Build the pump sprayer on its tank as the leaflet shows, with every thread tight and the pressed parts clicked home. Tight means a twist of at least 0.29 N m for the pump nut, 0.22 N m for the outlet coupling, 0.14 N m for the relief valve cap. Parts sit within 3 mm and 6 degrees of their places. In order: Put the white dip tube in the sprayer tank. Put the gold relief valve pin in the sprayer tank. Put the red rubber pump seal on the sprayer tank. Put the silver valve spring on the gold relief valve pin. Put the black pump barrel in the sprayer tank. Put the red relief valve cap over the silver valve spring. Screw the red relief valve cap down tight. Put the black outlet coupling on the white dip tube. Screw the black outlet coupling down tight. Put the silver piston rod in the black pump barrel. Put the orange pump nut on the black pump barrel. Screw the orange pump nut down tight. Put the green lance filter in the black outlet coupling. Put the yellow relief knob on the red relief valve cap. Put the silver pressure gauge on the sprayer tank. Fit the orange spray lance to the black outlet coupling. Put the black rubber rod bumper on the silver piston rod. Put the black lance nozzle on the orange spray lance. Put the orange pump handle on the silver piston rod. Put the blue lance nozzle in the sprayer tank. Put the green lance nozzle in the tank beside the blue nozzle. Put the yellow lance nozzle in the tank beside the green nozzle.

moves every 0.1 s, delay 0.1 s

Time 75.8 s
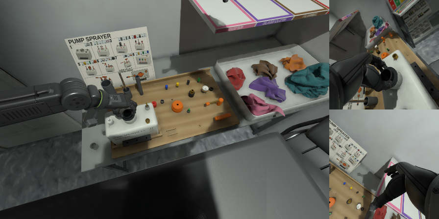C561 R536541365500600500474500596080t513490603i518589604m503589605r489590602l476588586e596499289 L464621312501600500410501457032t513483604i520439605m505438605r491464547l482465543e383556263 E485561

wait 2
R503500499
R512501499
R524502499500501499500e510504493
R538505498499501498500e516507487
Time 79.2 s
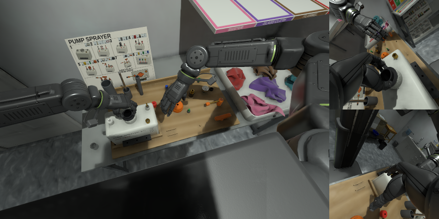C561 R513618320500600500430500429080t513490603i518589604m503590605r489590602l476588586e595556317 L464621312501600500410501457032t512483604i520439605m504438605r491464547l482465543e383556263 E485561

R500499499
hold
R500499498
hold
R500499498
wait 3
Ri501500500r500495501l500499500
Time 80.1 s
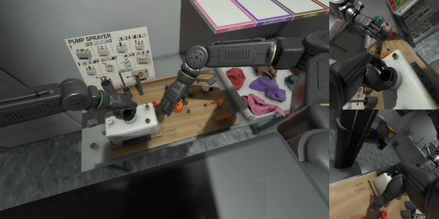C561 R513618319500600500430500429080t513490603i518589604m503590605r489590602l476588586e595555317 L464621312501600500410501457032t512483604i520439605m504438605r491464547l482465543e383556263 E485561

Rm501500500r500472498l501485506
Ri502500500m502500500r501448478l504459500
Rr502453460l506447479
Rr501473458l504462462
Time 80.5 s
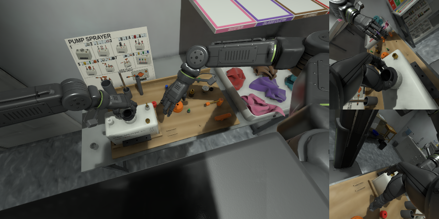C561 R513618319500600500430500429080t513490603i519589604m505589605r491540583l480547586e595555317 L464621312501600500410501457032t512483604i520439605m504438605r491464547l482465543e383556263 E485561

Rr500493476l501485465
Rr500499493l500500483
Rr500500498l500500494
R496502504t500505501i500492501m500495500r501500496l501500497 Lt500492498i500504499m501504499
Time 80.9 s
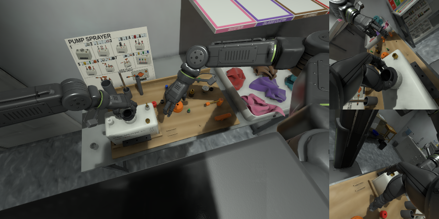C561 R513618319500600500430500429080t513489603i520589604m505589605r491534559l482533552e595555317 L464621312501600500410501457032t512483604i520439605m504438605r491464547l482465543e383556263 E485561

R486508514t500510501i500487501m500489500 Lt500499500i500501500m500501500
R474511527t500511501i500486501m500488500 L500495500t500501500i500499500m500499500
R463508540t500513500i500489500m500488500e456508523 L499486502t500501500i500498500m499498500
R457506547t500512500i500491500m500488500e447508524 L493484513t500501500i500497500m500498500
